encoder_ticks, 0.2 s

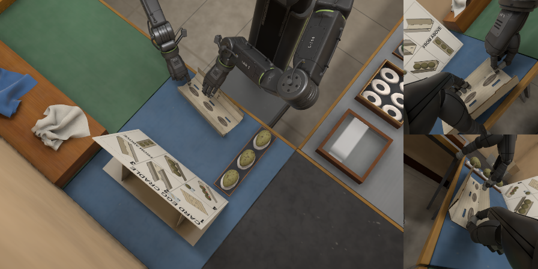R joints 56 49 -101 104 61 -25 -6, 402 -106 17, 0 1 -100, 35 94 1, 0, tips 28 66 79, 22 79 106, 5 34 54, -8 32 49, -18 31 46. L joints 79 21 -122 120 33 -73 109, 365 21 78, -17 3 -98, -97 15 17, 80, tips 12 7 104, 18 -86 105, 3 -85 105, -11 -86 102, -23 -85 87. Torso joints 811. Base. Camera 890 391 1419, -24 -20 -95, -64 77 1
2690,2601,898,3233,2738,1759,1976,0,28,66,79,22,79,106,5,34,54,-8,32,49,-18,31,46,2950,2290,663,3416,2425,1218,3292,80,12,7,104,18,-86,105,3,-85,105,-11,-86,102,-23,-85,87,811,0,0,2048

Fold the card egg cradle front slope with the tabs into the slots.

2713,2592,883,3200,2805,1772,1920,0,28,66,79,23,89,103,5,33,54,-8,32,49,-18,32,45,2929,2279,632,3471,2320,1140,3369,80,13,7,104,18,-85,106,3,-85,105,-11,-86,102,-23,-85,87,812,0,0,2048
